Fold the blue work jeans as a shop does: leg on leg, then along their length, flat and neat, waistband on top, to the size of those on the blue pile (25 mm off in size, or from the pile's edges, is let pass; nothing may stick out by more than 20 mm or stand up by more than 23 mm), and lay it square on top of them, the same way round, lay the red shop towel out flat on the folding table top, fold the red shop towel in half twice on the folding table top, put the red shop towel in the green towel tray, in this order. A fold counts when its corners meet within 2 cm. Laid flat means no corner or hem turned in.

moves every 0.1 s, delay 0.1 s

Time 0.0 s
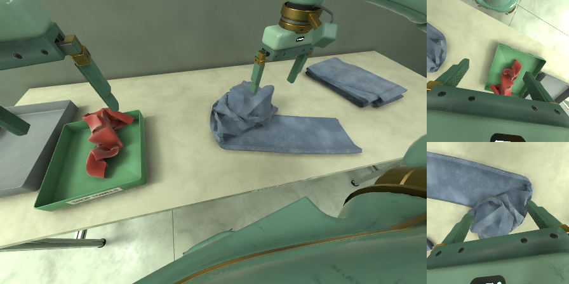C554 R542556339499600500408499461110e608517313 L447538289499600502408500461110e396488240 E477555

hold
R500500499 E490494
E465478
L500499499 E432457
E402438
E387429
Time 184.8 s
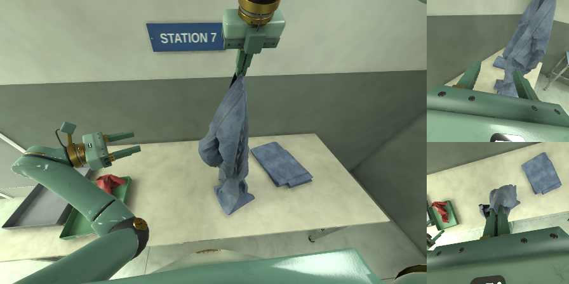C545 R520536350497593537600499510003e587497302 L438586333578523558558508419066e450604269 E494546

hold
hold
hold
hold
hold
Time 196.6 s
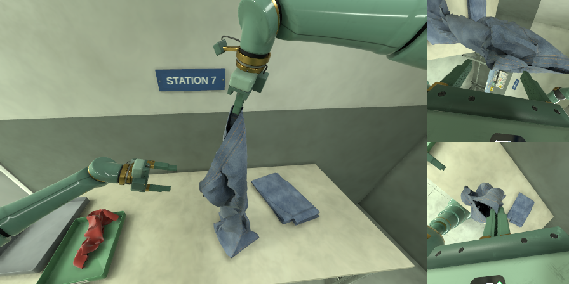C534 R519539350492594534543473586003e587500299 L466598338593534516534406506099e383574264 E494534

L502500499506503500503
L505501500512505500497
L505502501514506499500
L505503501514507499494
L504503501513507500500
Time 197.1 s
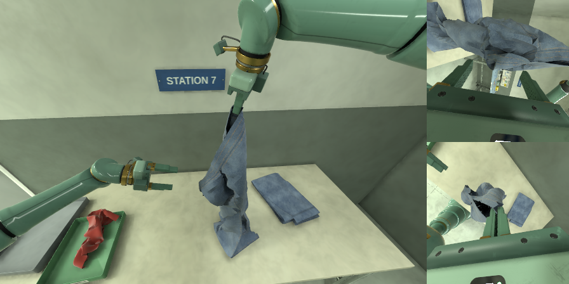C534 R519539350492594534543473586003e587500299 L467599338594531514533406488095e385577265 E494534

L504502501513506500500
L505502500514506500500
L505502500514507500497
L505502500513507500507
L504502500514506499500
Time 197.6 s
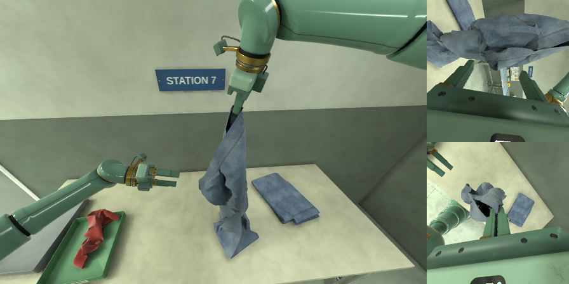C534 R519539350492594534543473586003e587500299 L469601338595529510530413461092e388580267 E494534

L505502500514506499500
L505503500513507500497
L505503500513507500500
L505503500514506500500
L505503500514506500500
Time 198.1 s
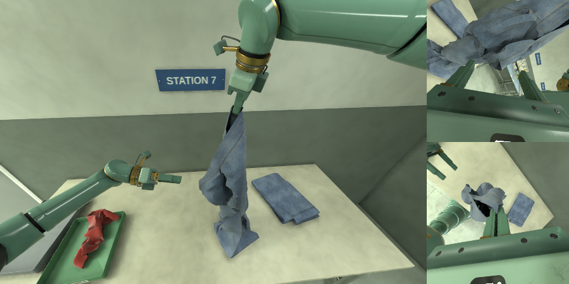C534 R519539350492594534543473586003e587500299 L472603338596526505523426437089e392582269 E494534

L505503501513507500497
L504503501513507500500
L505503500514506499500
L505503500514506499500
L505503500513507500497
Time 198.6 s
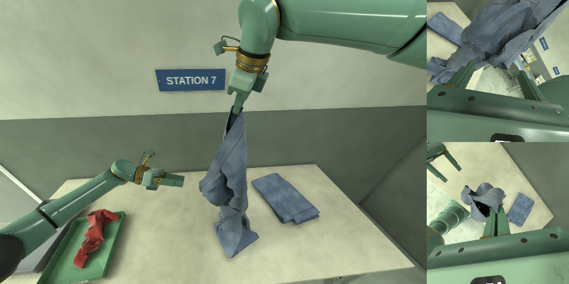C534 R519539350492594534543473586003e587500299 L474606338597525500514444418086e397584272 E494534

L504502500513507500500
L504503500514506500500
L505502500514506500500
L504502500513506500497
L504502499513507500500
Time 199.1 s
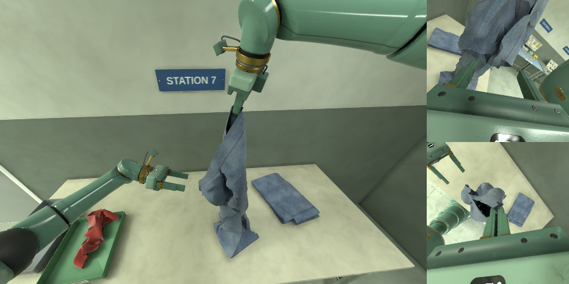C534 R519539350492594534543473586003e587500299 L476608339597526495504467406080e400584276 E494534

L504503499514507500500
L505503499514507499500
L505503500513506499497
L504503500513506500500
L504503501513506500500
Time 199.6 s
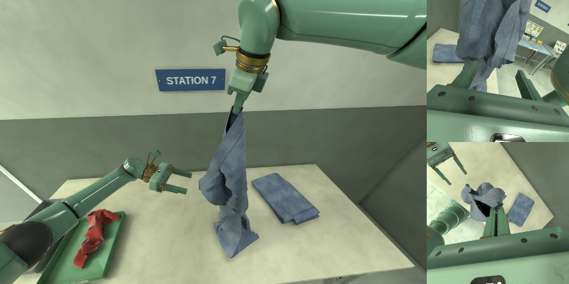C534 R519539350492594534543473586003e587500299 L478610339596527490492491401077e404583279 E494534

L503502500508504500500
hold
hold
hold
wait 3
L508502498500500500503
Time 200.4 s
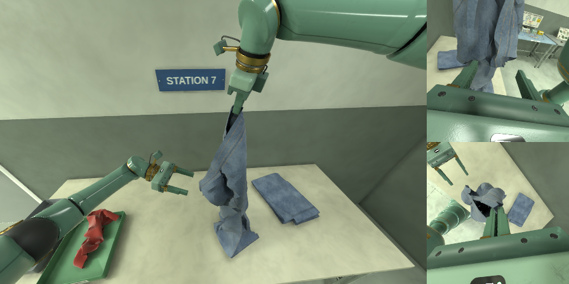C534 R519539350492594534543473586003e587500299 L479611340595528488487501401077e406583280 E494534

L516504497500500500497
L519505497
L518506497
L517506496
L517506495501500500496
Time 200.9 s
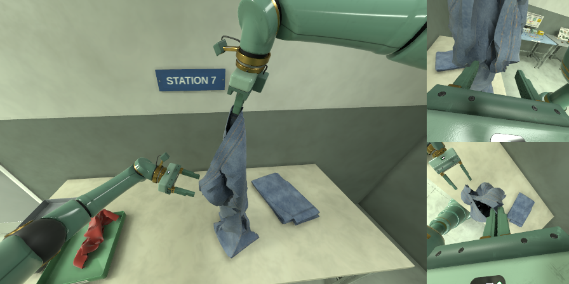C534 R519539350492594534543473586003e587500299 L487614339595528487487500401074e410586281 E494534

L517505496
L517505496500500500500
L517506497
L516506497
L511503498
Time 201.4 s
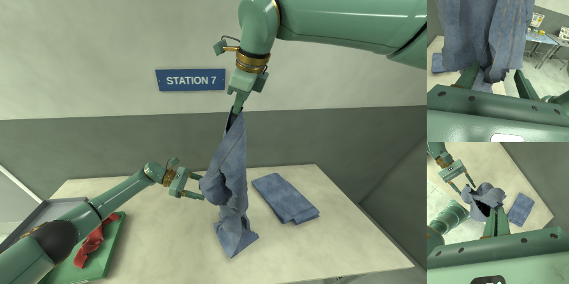C534 R519539350492594534543473586003e587500299 L496617337595528487487501401070e415588282 E494534

L504501499500500500503
hold
L499499499500500500477
hold
hold
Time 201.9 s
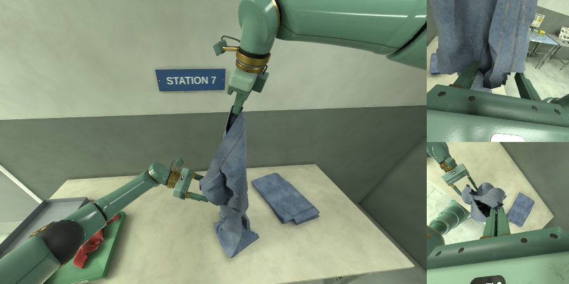C534 R519539350492594534543473586003e587500299 L498618337595528487487501401053e416589282 E494534

hold
hold
hold
hold
hold
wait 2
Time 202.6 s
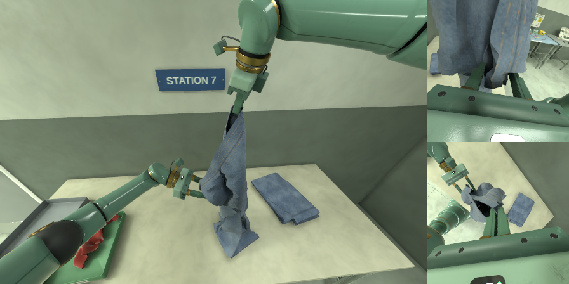C534 R519539350492594534543473586003e587500299 L498618337595528487487501401050e416589282 E494534

hold
hold
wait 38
L500500499500500500490
L500500499500500500490
L500499499500500500490
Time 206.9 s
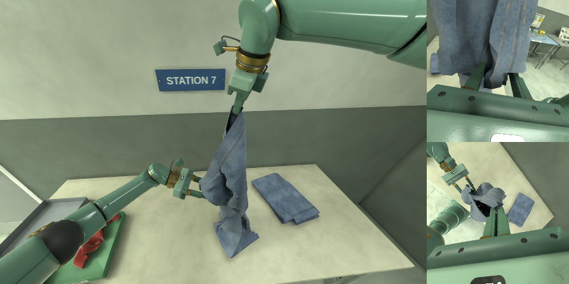C534 R519539350492594534543473586003e587500299 L498618337595528487487501401040e416589282 E494534

L500499499500500500493
hold
hold
L500499499500500500490
L500499499500500500490
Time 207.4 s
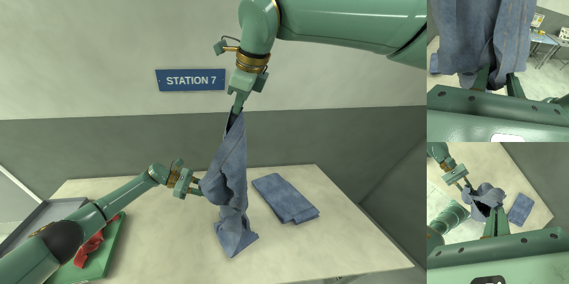C534 R519539350492594534543473586003e587500299 L498618337595528487487500401023e416589282 E494534

L500499499501499500493
hold
L500500499500500500500
hold
hold
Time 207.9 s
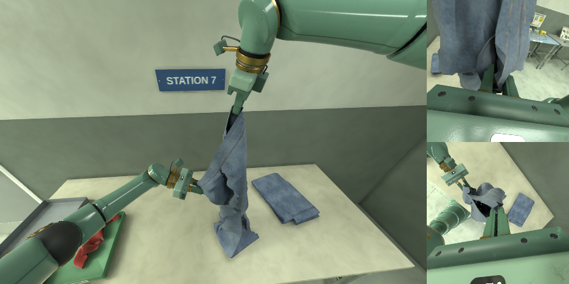C534 R519539350492594534543473586003e587500299 L498618337595528488487501401016e415589281 E494534

hold
L500499499500500500492
L500499499500500500492
L500499499500500500494
L500499499500500500494
L500500499500500500495
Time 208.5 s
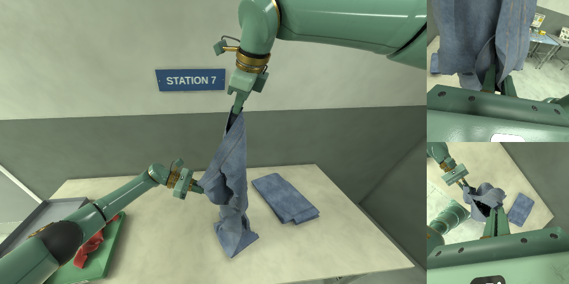C534 R519539350492594534543473586003e587500299 L498618337595528488487501401010e415589281 E494534

L500500499500500500495
L500499499500500500495
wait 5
R501498498500501501500 L498493499501500501500
R501497498501503502500 L496486500502499502500
R502494498501504502500 L494484500503498502500
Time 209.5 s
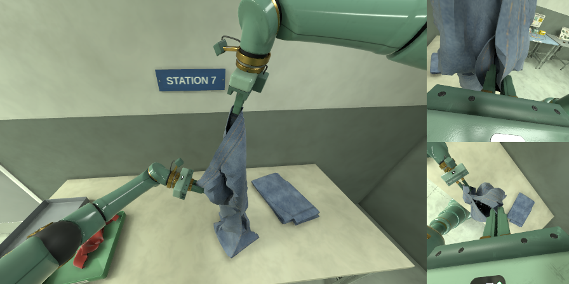C534 R520539350491594534544473586003e587500299 L497616337595529488487501401010e413588281 E494534

R503490498501504502500 L492486499503498502500
R504489499501504502500 L490487498502498503500
R505489499501505502500 L490485498502499503500
R506489499501506502500 L489484498503499503500
R506489499501506503500 L488483499504498503500
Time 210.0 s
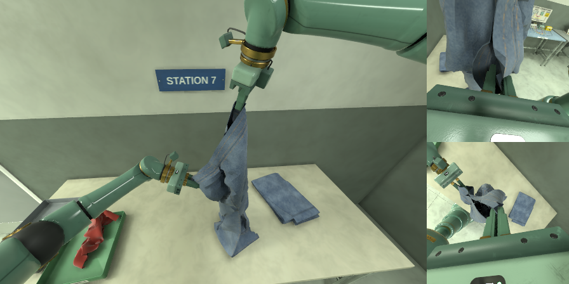C534 R521535350491593536552474581003e589499297 L493609337594535493490505401010e406584279 E494534

R506488498501506503500 L487482499504497504500
R507487498502506503500 L486480498503498504500
R507488498502507503500 L486479498503498504500
R508489498502507503500 L486477498504498504500
R508489499502507503500 L484476498504497504500
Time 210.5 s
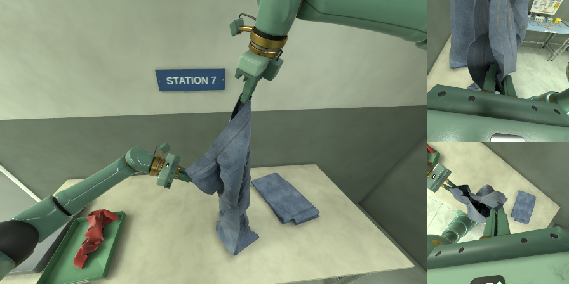C534 R525530350490591539563475573003e592498295 L486599337591542500495511401010e397578277 E494534

R508489499501507504500 L483474498504497504500
R508489498501507504500 L483472498504497505500
R508490497502508503500 L484472498504498505500
R509490497502508503500 L484472498504498505500
R509491497502508504500 L484471498505497505500
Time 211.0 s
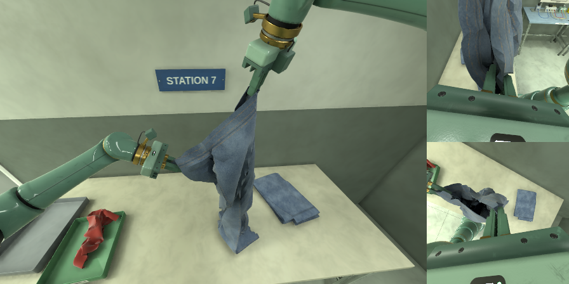C534 R529526350490590543574478563003e596497292 L477585336587549508499518402010e388569274 E494534

R508492498502508504500 L485468499505497505500
R507493498502508504500 L485466499504497505500
R507493498502508504500 L485467499504497505500
R507493498502508504500 L486468499505497505500
R506493497502508504500 L486467499505497505500
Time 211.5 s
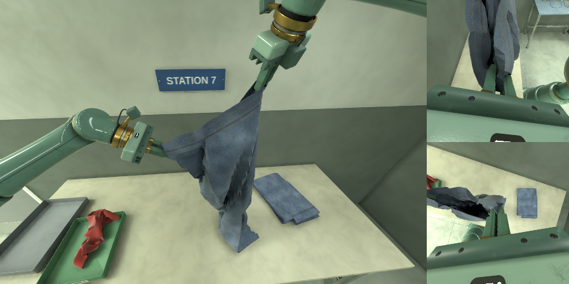C534 R533523349490588547584482551003e599497290 L469568336581556517502526404010e383558273 E494534

R505494497501508503500 L486468500504497505500
R504495497501508503500 L487467500504497504500
R503495498502508504500 L487466500505497504500
R503495498502508504500 L488465499505497505500
R502495498502508503500 L489466498504497505500
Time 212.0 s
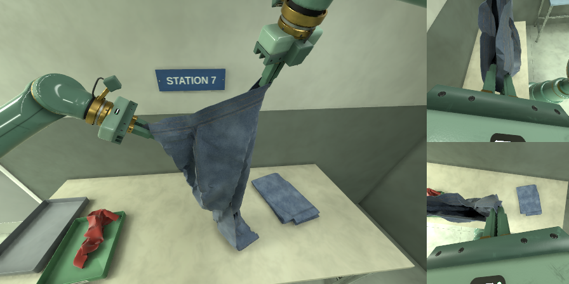C534 R535520348491586551592488538003e601497289 L462551336574561527505535406010e381547272 E494534

R502495497502507503500 L489467497504497504500
R501496497501507503500 L489469497504498504500
R501495497501507503500 L490471498504498504500
R500495497502507503500 L493473499504497504500
R500495497502506503500 L494475499503497504500
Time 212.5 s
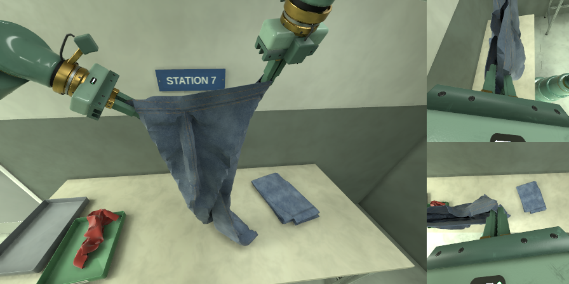C534 R536519347493584553597493525003e601496288 L457535336568565535506542409010e381537272 E494534

R499495497501506502500 L495476499503498504500
R499495497501506502500 L495477500503498503500
R499495497501505502500 L495478500503498503500
R499496498501505502500 L496480500503498503500
R499496498501505502500 L496481500503498503500
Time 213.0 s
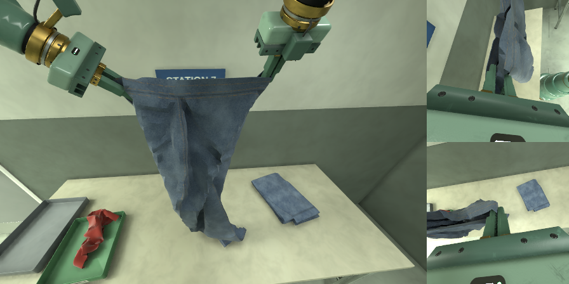C534 R535517346494583556599497515003e600495288 L454524336562567541507547412010e382529273 E494534

R499496498501504502500 L497483500503498502500
R500495497501503501500 L497485499503499502500
L497490499
hold
hold
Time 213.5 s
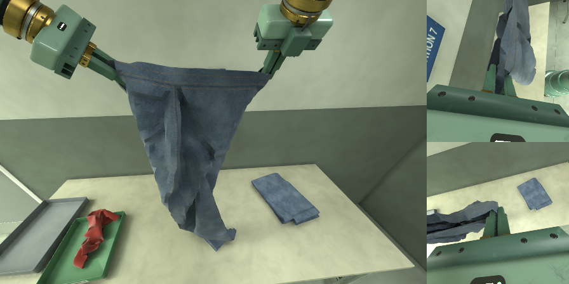C534 R534515346495582557600500510003e599494288 L453517336558568545507550414010e383525273 E494534

hold
hold
hold
E504498
E515492
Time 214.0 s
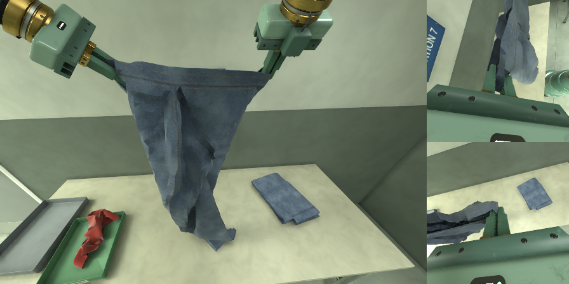C534 R534515346495582557600500510003e599494287 L453517336558568544507550414010e383525273 E494534

E525487
E524488
hold
hold
hold
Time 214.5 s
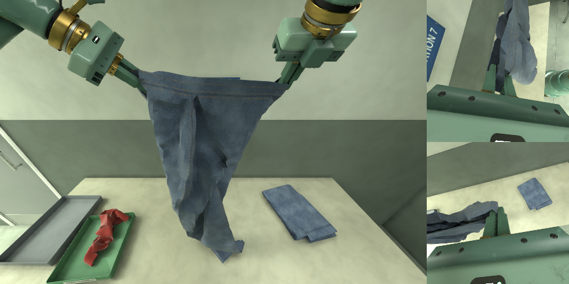C531 R545516342500582557600500500003e605495278 L464518340562568539499550414010e388526284 E500532

hold
hold
hold
hold
hold
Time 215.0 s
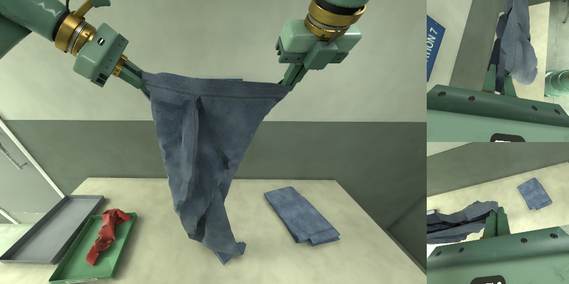C531 R546516342501582557600500500003e605496277 L464518341562568538498550414010e388526284 E500531

hold
hold
hold
hold
hold
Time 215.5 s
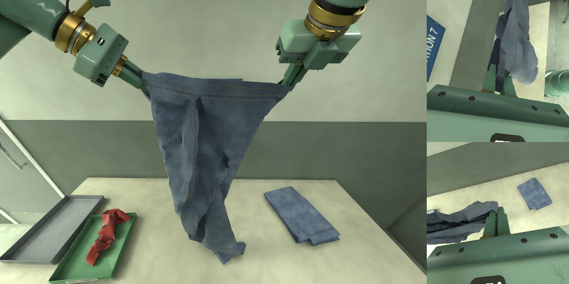C531 R546516342501582557600500500003e605496277 L464518341562568538498550414010e388526284 E500531

hold
hold
hold
hold
hold
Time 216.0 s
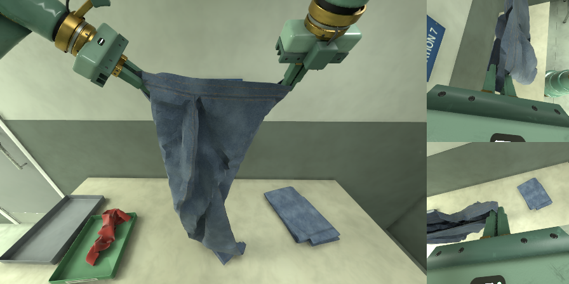C531 R546516342501582557600500500003e605496277 L464518341562568538498550414010e388526284 E500531

hold
hold
hold
hold
hold
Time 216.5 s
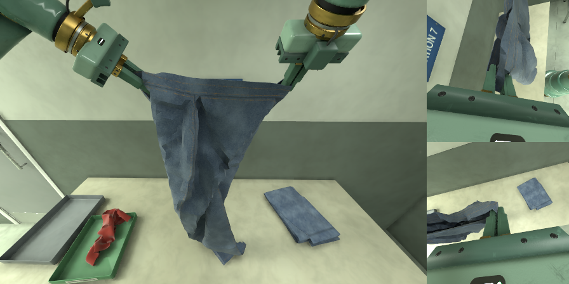C531 R546516342501582557600500500003e605496277 L464518341562568538498550414010e388526284 E500531

hold
hold
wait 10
R501498499 L500496499
R501493500e500493501 L500489499e500490499
R501485500e500485502 L500482499e499481498
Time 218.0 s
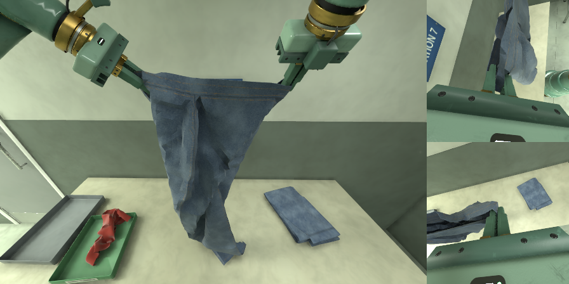C531 R546516342501582557600500500003e605495277 L464518341562568538498550414010e389525284 E500532

R501477499e500480502 L499475499e499476499
R501473498e498478501 L499472498e501475500
R501474498e498479501 L499473498e501476500
R501478499e499481501 L499477499e500479499
R500480499e500481502 L499479500e500480499
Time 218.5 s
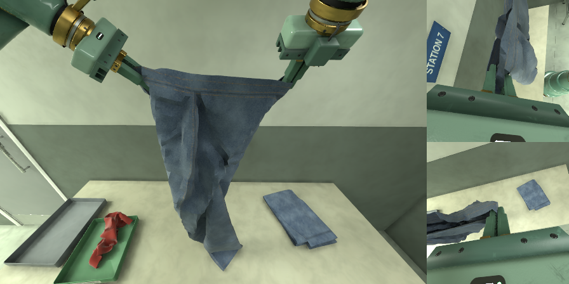C531 R546515342501582557600500500003e604495278 L464516341562568538498550414010e389523284 E500531

R500481499e500481502 L499480499e499480499
R501485499e502483502 L499484499e498483499
R501492499 L499491499
hold
hold
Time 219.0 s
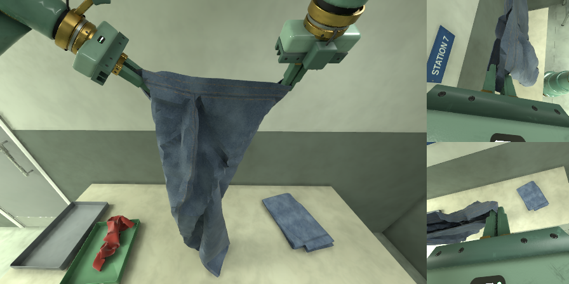C531 R546516342501582557600500500003e605497279 L464518341562568538498550414010e389526284 E500531

hold
hold
hold
hold
hold
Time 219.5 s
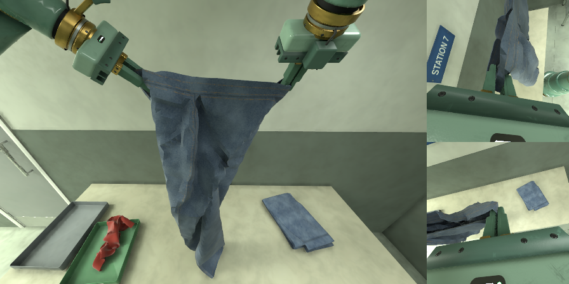C531 R546516342501582557600500500003e605497279 L464517341562568538498550414010e389525284 E500531

hold
R501494499502501500500 L499493498502500500500
R502488498503501500500 L499487498504500499500
R502482497505500499500 L499481497506500499500
R501479496506500499500 L499477497507500499500
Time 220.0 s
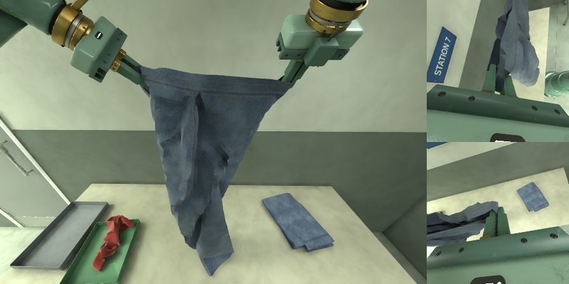C531 R546513342501580560600500499003e605496277 L464515341563567541498553415010e389524283 E500531

R501477497506500499500 L498474497508500500500
R501475498506500499500 L498472498509500500500
R501472499507500499500 L499471499509500499500
R500470499508501500500 L499469500510500499500
R500470498508501500500 L499469499510499499500
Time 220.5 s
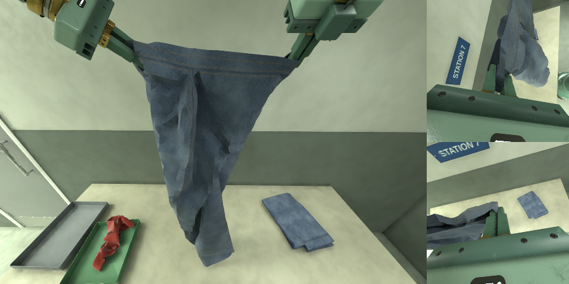C531 R546500341501573568600500499003e603491274 L464501340563560550498565424010e390518283 E500531

R500471497508500499500 L499469497510499499500
R500471498508500499500 L499470496510500499500
R501472499508500499500 L499472496509500499500
R501474499507501499500 L499474497508500499500
R501477498506501499500 L499476499508500500500
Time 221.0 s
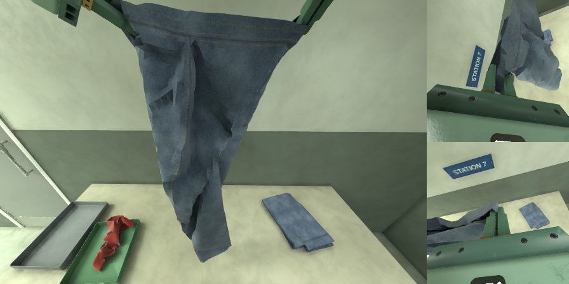C531 R545486341501563578600500499003e601487271 L464487340563551559499576436010e392513282 E500531

R501480498506500500500 L499480499507500500500
R502484498505500500500 L500484499506500499500
R502490498 L500489499
hold
hold
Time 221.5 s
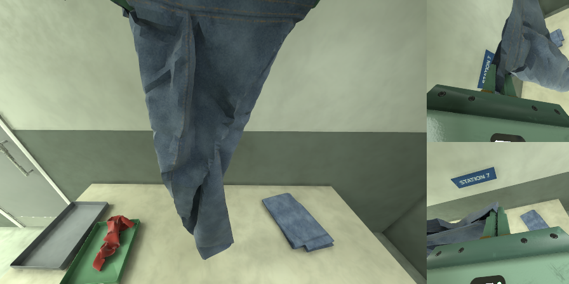C531 R545478340501558582600500499003e600486270 L464479340563545563499582442010e393510281 E500531

hold
hold
hold
hold
hold
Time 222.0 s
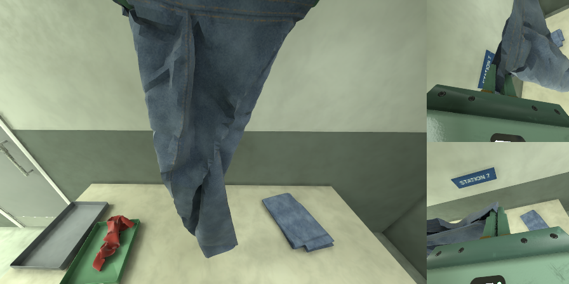C531 R545478340501558582600500499003e600486269 L464479340563545563499582442010e393511281 E500531

L499499499
hold
hold
hold
hold
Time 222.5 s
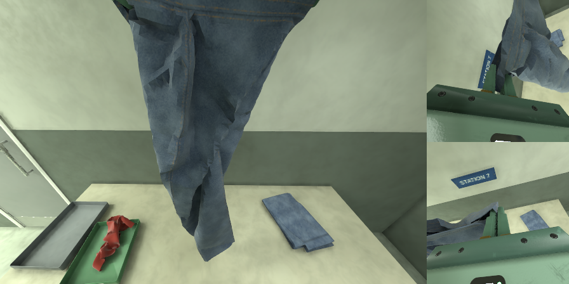C531 R545478340501558582600500499003e600486269 L464479340563545563499582442010e393511281 E500531

hold
hold
hold
hold
hold
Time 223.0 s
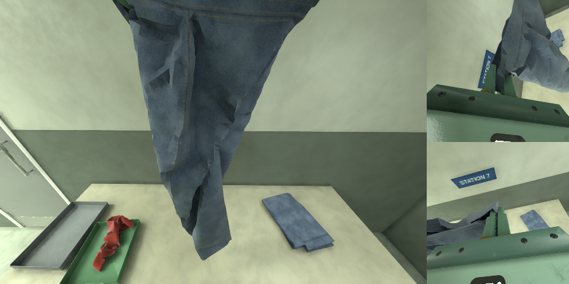C531 R545478340501558582600500499003e600486269 L464479340563545563499582442010e393511281 E500531

hold
hold
hold
hold
hold
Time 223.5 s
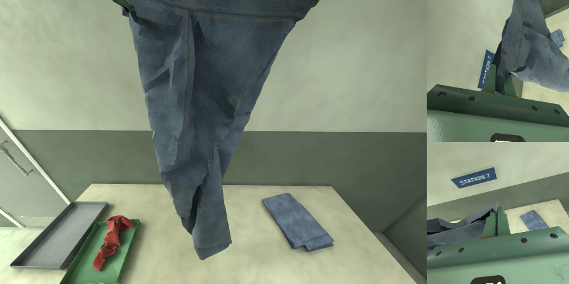C531 R545478340501558582600500499003e600486269 L464479340563545563499582442010e393511281 E500531

hold
hold
hold
hold
hold
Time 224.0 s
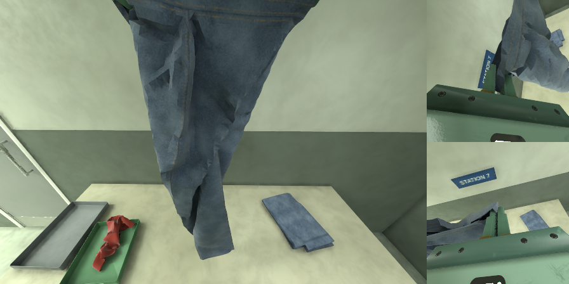C531 R545478340501558582600500499003e600486269 L464479340563545563499582442010e393511281 E500531

hold
hold
hold
hold
hold
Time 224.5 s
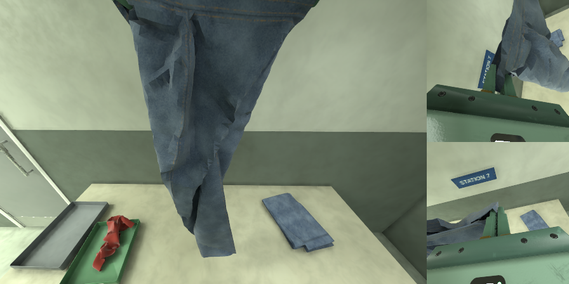C531 R545478340501558582600500499003e600486269 L464479340563545563499582442010e393511281 E500531

hold
hold
hold
hold
hold
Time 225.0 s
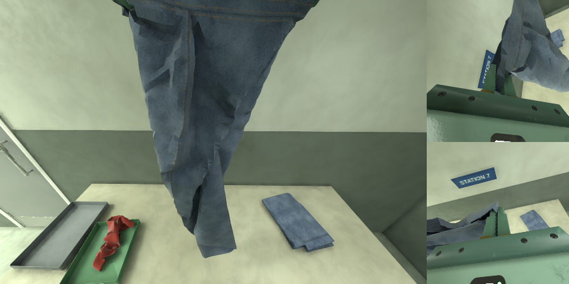C531 R545478340501558582600500499003e600486269 L464479340563545563499582442010e393511281 E500531

hold
hold
hold
hold
hold
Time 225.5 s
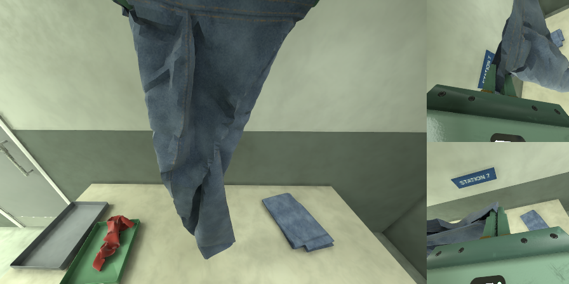C531 R545478340501558582600500499003e600486269 L464479340563545563499582442010e393511281 E500531

hold
hold
hold
hold
hold
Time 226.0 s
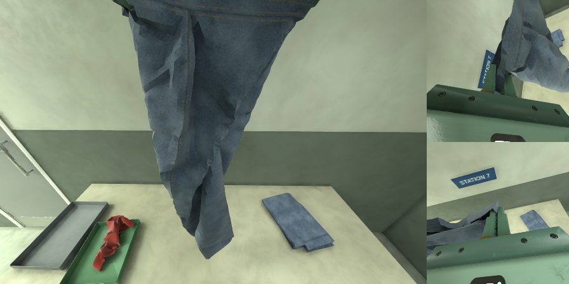C531 R545478340501558582600500499003e600486269 L464479340563545563499582442010e393511281 E500531

hold
hold
hold
hold
hold
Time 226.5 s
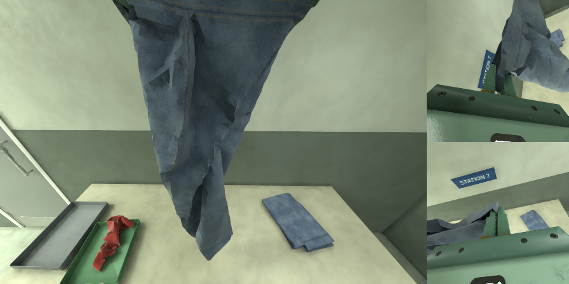C531 R545478340501558582600500499003e600486269 L464479340563545563499582442010e393511281 E500531

hold
hold
hold
hold
hold
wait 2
